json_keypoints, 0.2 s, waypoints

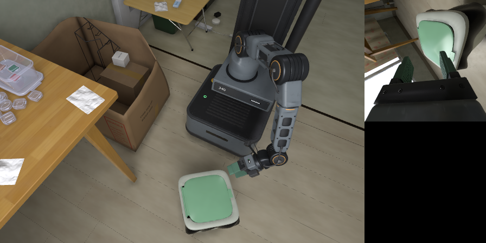R 522 162 414, 52 -63 -58, -37 44 -82, 60. Camera 966 129 1355, -50 -25 -83, -47 88 2
{"arm": {"points": [460.2, 237.8, 483.6, 537.4, 144.4, 447.0, 507.5, 180.0, 381.5]}}

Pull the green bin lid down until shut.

{"arm": {"points": [455.6, 244.1, 507.9, 532.4, 150.4, 471.4, 502.5, 185.9, 405.8]}}
